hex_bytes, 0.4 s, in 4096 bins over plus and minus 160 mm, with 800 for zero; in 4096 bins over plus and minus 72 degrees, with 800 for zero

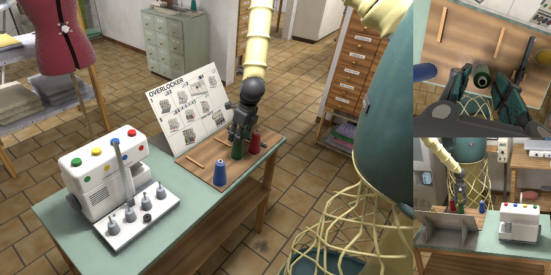R 127 675 888, -13 98 12, 68 0 74, 52. Camera 794, 0 61 79, 100 0 0

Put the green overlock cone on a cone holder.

7DC80689B806806801BA9
